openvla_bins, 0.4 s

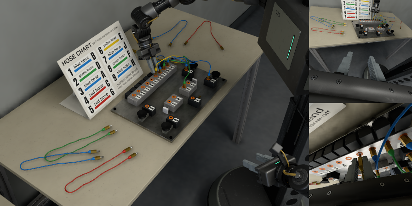R 1 -163 1909, 31 90 30, 76 -43 48, 13. L 298 174 1165, -44 -13 89, 86 -33 38, 40. Base. Camera 1232, 1 -74 -67

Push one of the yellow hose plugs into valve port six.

128 134 133 128 128 128 1 128 128 128 128 128 128 94 128 128 128
